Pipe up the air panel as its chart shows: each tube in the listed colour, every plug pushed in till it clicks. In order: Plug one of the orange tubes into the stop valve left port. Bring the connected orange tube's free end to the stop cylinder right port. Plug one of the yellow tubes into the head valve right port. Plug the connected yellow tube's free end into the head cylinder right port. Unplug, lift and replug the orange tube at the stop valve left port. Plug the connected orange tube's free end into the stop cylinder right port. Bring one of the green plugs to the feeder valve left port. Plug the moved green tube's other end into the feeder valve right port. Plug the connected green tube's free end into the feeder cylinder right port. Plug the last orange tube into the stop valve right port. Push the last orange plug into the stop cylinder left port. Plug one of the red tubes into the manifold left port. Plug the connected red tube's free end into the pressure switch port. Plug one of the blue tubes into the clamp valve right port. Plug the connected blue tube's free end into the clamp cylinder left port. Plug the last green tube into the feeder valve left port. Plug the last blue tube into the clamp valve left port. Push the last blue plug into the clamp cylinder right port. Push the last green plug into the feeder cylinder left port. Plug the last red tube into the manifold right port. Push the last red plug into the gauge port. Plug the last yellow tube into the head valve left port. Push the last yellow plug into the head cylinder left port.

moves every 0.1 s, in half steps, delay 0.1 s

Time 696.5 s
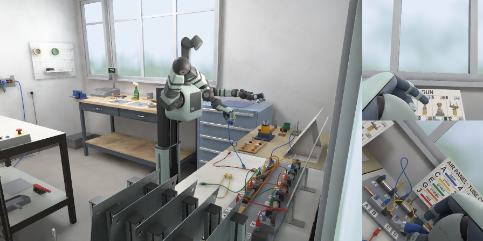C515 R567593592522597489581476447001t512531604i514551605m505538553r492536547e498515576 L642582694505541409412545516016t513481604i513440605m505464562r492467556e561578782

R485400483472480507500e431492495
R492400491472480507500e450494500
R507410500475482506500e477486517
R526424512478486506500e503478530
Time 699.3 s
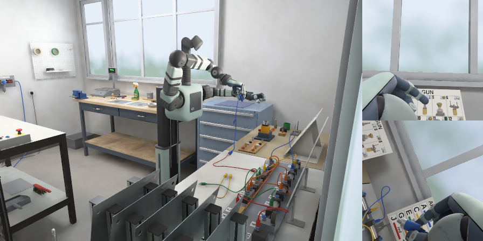C515 R581561594519592466592471473001t515531604i514551605m505538553r492536547e493507586 L642582694505541409412545516016t513481604i513440605m505464562r492467556e561578782

hold
hold
hold
hold
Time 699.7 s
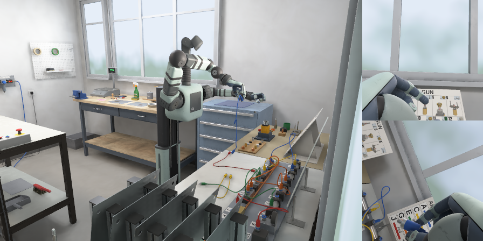C515 R581561594519592466592471473001t515531604i514551605m505538553r492536547e493507586 L642582694505541409412545516016t513481604i513440605m505464562r492467556e561578782

hold
hold
hold
hold
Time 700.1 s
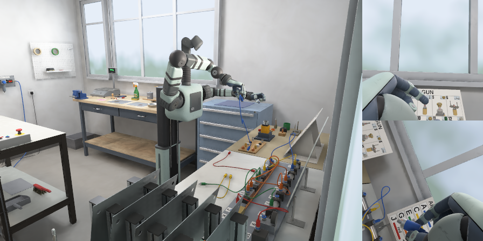C515 R581561594519592466592471473001t515531604i514551605m505538553r492536547e493507586 L642582694505541409412545516016t513481604i513440605m505464562r492467556e561578782

Rt500515494
hold
hold
hold
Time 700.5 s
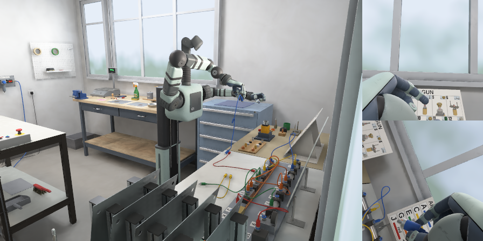C515 R581561594519592466592471473001t515531604i514551605m505538553r492536547e493507586 L642582694505541409412545516016t513481604i513440605m505464562r492467556e561578782

hold
hold
hold
hold
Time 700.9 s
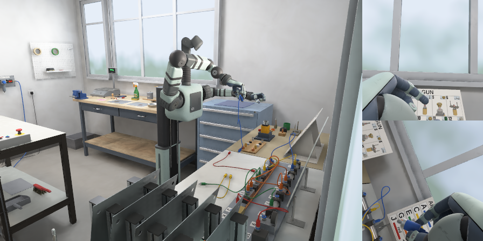C515 R581561594519592466592471473001t515531604i514551605m505538553r492536547e493507586 L642582694505541409412545516016t513481604i513440605m505464562r492467556e561578782

hold
hold
hold
hold
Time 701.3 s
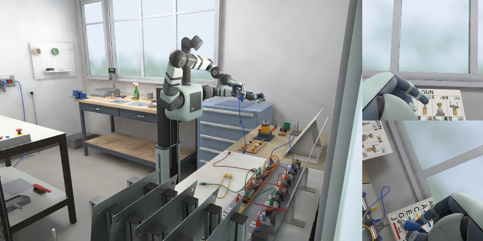C515 R581561594519592466592471473001t515531604i514551605m505538553r492536547e493507586 L642582694505541409412545516016t513481604i513440605m505464562r492467556e561578782

hold
hold
hold
hold
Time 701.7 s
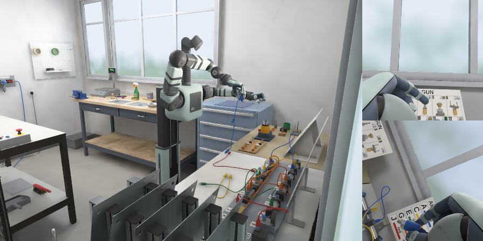C515 R581561594519592466592471473001t515531604i514551605m505538553r492536547e493507586 L642582694505541409412545516016t513481604i513440605m505464562r492467556e561578782

hold
hold
hold
hold
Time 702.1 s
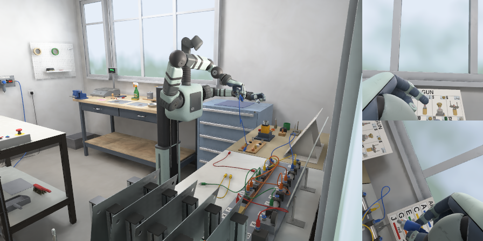C515 R581561594519592466592471473001t515531604i514551605m505538553r492536547e493507586 L642582694505541409412545516016t513481604i513440605m505464562r492467556e561578782

Rt499515495i502484494
hold
hold
hold
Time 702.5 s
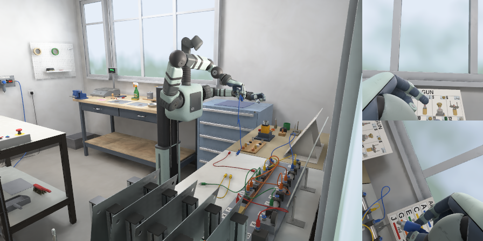C515 R581561594519592466592471473001t513531604i515551605m505538553r492536547e493507586 L642582694505541409412545516016t513481604i513440605m505464562r492467556e561578782

hold
Rt502515494
hold
hold
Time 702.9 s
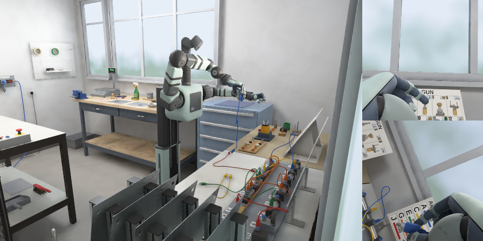C515 R581561594519592466592471473001t512531604i515551605m505538553r492536547e493507586 L642582694505541409412545516016t513481604i513440605m505464562r492467556e561578782

hold
hold
hold
Rt503516494
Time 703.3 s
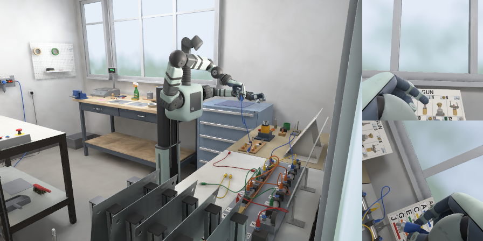C515 R581561594519592466592471473001t512531604i515551605m505538553r492536547e493507586 L642582694505541409412545516016t513481604i513440605m505464562r492467556e561578782

hold
hold
hold
hold
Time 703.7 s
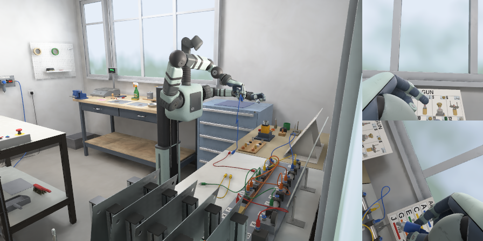C515 R581561594519592466592471473001t513531604i515551605m505538553r492536547e493507586 L642582694505541409412545516016t513481604i513440605m505464562r492467556e561578782

hold
hold
hold
hold
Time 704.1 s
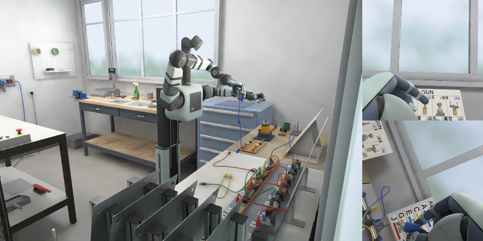C515 R581561594519592466592471473001t513531604i515551605m505538553r492536547e493507586 L642582694505541409412545516016t513481604i513440605m505464562r492467556e561578782

Rt504516494i501485494
hold
hold
hold
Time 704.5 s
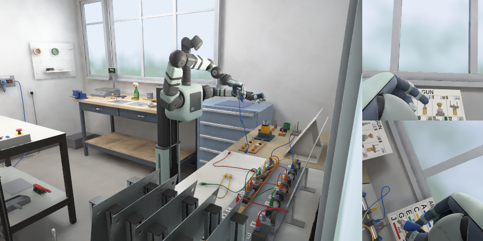C515 R581561594519592466592471473001t516531604i513551605m505538553r492536547e493507586 L642582694505541409412545516016t513481604i513440605m505464562r492467556e561578782

hold
Rt499515494
hold
hold
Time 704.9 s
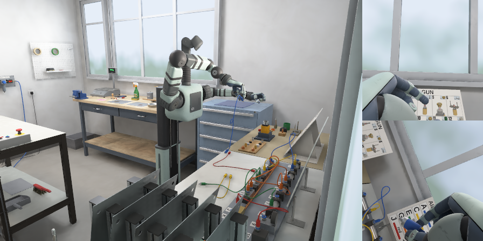C515 R581561594519592466592471473000t516531604i513551605m505538553r492536547e493507586 L642582694505541409412545516016t513481604i513440605m505464562r492467556e561578782

hold
hold
hold
hold
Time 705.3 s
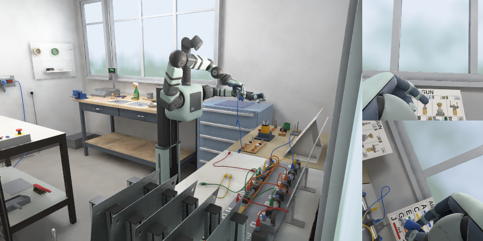C515 R581561594519592466592471473000t516531604i513551605m505538553r492536547e493507586 L642582694505541409412545516016t513481604i513440605m505464562r492467556e561578782

hold
Rt498515494
hold
hold
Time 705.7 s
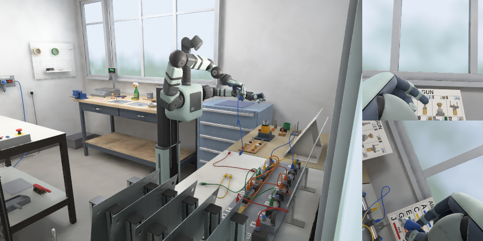C515 R581561594519592466592471473001t515531604i513551605m505538553r492536547e493507586 L642582694505541409412545516016t513481604i513440605m505464562r492467556e561578782

hold
hold
hold
hold
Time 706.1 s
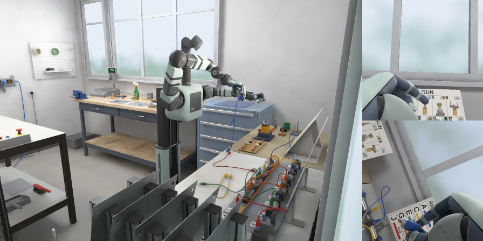C515 R581561594519592466592471473001t515531604i513551605m505538553r492536547e493507586 L642582694505541409412545516016t513481604i513440605m505464562r492467556e561578782

hold
hold
hold
hold
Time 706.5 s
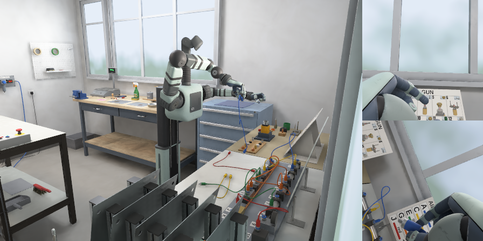C515 R581561594519592466592471473001t514531604i513551605m505538553r492536547e493507586 L642582694505541409412545516016t513481604i513440605m505464562r492467556e561578782

Rt498515494i503484494
hold
hold
hold
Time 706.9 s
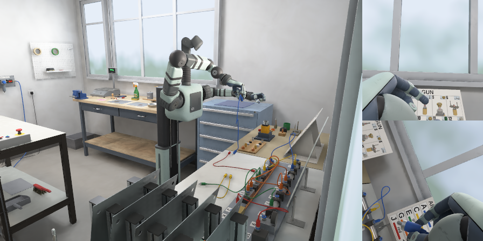C515 R581561594519592466592471473001t512531604i514551605m505538553r492536547e493507586 L642582694505541409412545516016t513481604i513440605m505464562r492467556e561578782

hold
hold
Rt503515495
hold
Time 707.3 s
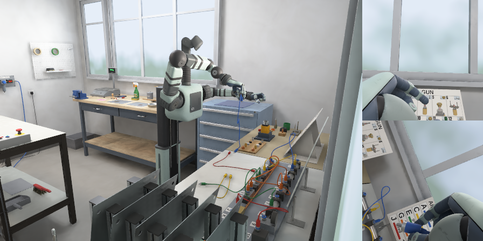C515 R581561594519592466592471473000t511531604i514551605m505538553r492536547e493507586 L642582694505541409412545516016t513481604i513440605m505464562r492467556e561578782

hold
hold
hold
hold
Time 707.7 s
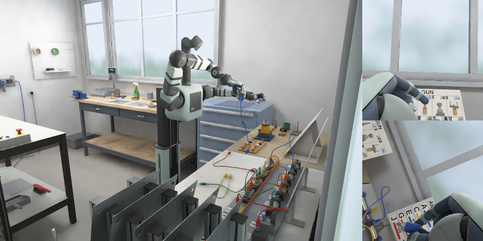C515 R581561594519592466592471473001t512531604i514551605m505538553r492536547e493507586 L642582694505541409412545516016t513481604i513440605m505464562r492467556e561578782

hold
hold
R484512511496498502500
R473526525491496506500
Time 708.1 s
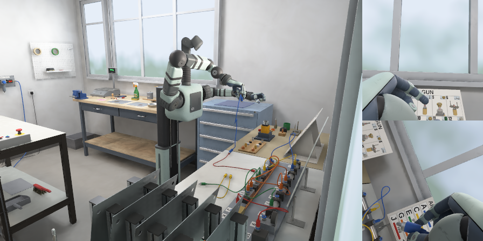C515 R581561595519592466592471473001t512531604i514551605m505538553r492536547e493507586 L642582694505541409412545516016t513481604i513440605m505464562r492467556e561578782

R461540541490494507500t503515494i502485494
R453552552486492509500
R456562552484490511500
R467566543486490509500e548492546
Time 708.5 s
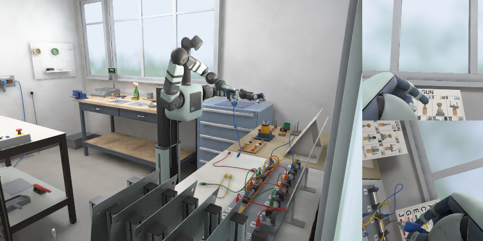C515 R573571604516589458595474481001t513531604i514551605m505538553r492536547e495504592 L642582694505541409412545516016t513481604i513440605m505464562r492467556e561578782

R499566522487492510500e565506534
R530560497487492510500e573520520
R557554478486492509500e574534501
R575550464484490511500e573544490
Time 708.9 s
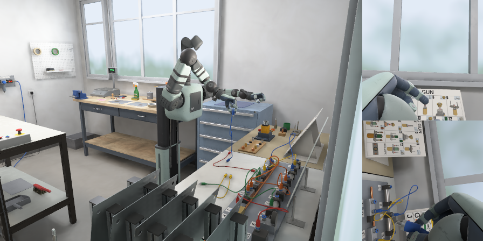C515 R575585607512585450597480490001t513531604i514551605m505538553r492536547e508505600 L642582694505541409412545516016t513481604i513440605m505464562r492467556e561578782

R584548459484488511500
R586546457483488509500
R586546457480488510500
R584546459480488510500
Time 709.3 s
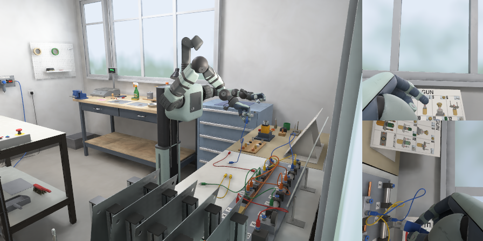C515 R596597596509578439599489501001t513531604i514551605m505538553r492536547e526517597 L642582694505541409412545516016t513481604i513440605m505464562r492467556e560578782

R584550459482488511500
R580558461483488509500
R574568463484490508500t503515494e555572504
R565576467487492507500
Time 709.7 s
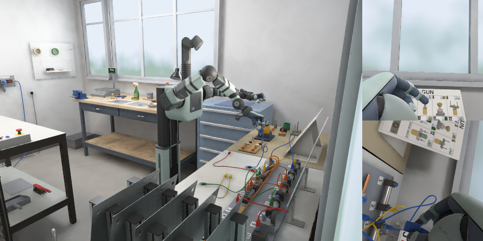C515 R612608589508571430600497509001t513531604i514551605m505538553r492536547e535527599 L642582694505541409412545516016t513481604i513440605m505464562r492467556e560578782

R556584472
R547588478
R532582484
R521570489
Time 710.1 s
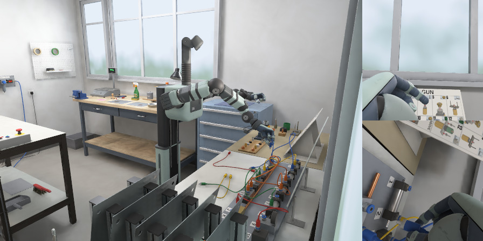C515 R624627583508568427599501511000t514531604i514551605m505538553r492536547e546544601 L642582694505541409412545516016t513481604i513440605m505464562r492467556e560578782

R512552494
R505534496
R501514498
hold
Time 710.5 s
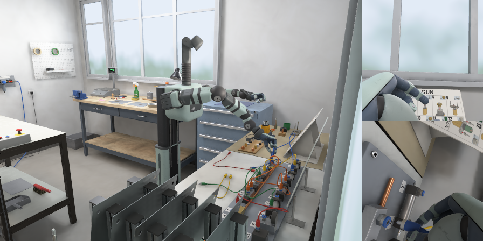C515 R627637582508568427599500512000t514531604i514551605m505538553r492536547e549555602 L642582694505541409412545516016t513481604i513440605m505464562r492467556e560578782

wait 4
R497498498
hold
hold
hold
R496500499500500497500
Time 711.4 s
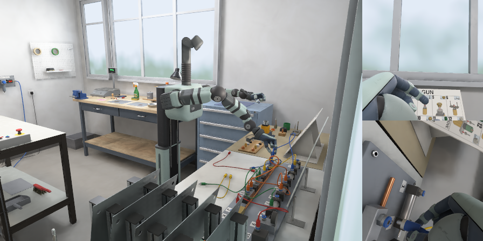C515 R627637582509568428599500512000t514531604i514551605m505538553r492536547e549555602 L642582694505541409412545516016t513481604i513440605m505464562r492467556e560578782

R495504496501500496500
R494506495501500496500
R492506494501500496500t501512496i501487495
R492506497501498496500t501507498i500492497
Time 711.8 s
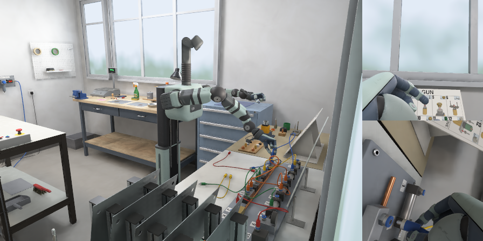C515 R627638581510568428599497512000t514531604i514551605m505538553r492536547e549556601 L642582694505541409412545516016t513481604i513440605m505464562r492467556e560578782

R494506495501498496500t501505498i500494498
R495508496r500500501
R496508499t500506498
R497506500501500498500
